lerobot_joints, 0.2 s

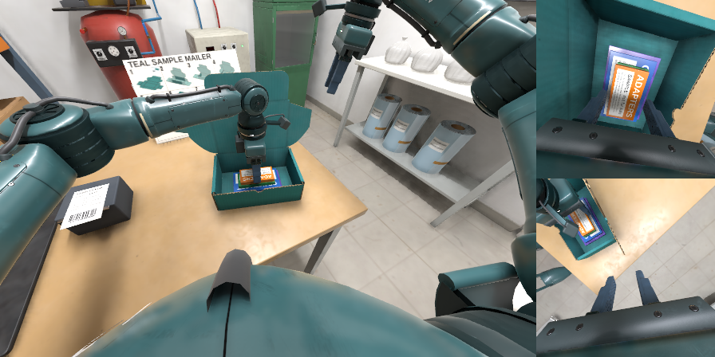R joints 105 34 -80 59 -81 106 -47, 573 -248 266, 4 17 -98, 97 -25 0, 36. L joints 92 5 -92 73 92 -89 -22, 492 -34 72, 0 0 -100, -100 -1 0, 65. Torso joints 304. Base. Camera 109 -12 433, 68 -11 -72, -15 -99 0
{"right_j1.pos": 105.5, "right_j2.pos": 34.3, "right_j3.pos": -79.6, "right_j4.pos": 59.1, "right_j5.pos": -80.8, "right_j6.pos": 106.2, "right_j7.pos": -46.6, "right_grip.pos": 33, "left_j1.pos": 91.6, "left_j2.pos": 5.1, "left_j3.pos": -92.2, "left_j4.pos": 72.9, "left_j5.pos": 92.4, "left_j6.pos": -88.6, "left_j7.pos": -21.6, "left_grip.pos": 59, "t1.pos": 304.4, "forward.pos": 0.0, "left.pos": 0.0, "turn_left.pos": 0.0}

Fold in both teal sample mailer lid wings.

{"right_j1.pos": 105.3, "right_j2.pos": 34.4, "right_j3.pos": -79.6, "right_j4.pos": 59.3, "right_j5.pos": -80.8, "right_j6.pos": 106.0, "right_j7.pos": -46.5, "right_grip.pos": 33, "left_j1.pos": 95.8, "left_j2.pos": 7.4, "left_j3.pos": -90.0, "left_j4.pos": 75.8, "left_j5.pos": 95.7, "left_j6.pos": -92.1, "left_j7.pos": -21.0, "left_grip.pos": 32, "t1.pos": 305.5, "forward.pos": 0.1, "left.pos": 0.0, "turn_left.pos": 0.0}
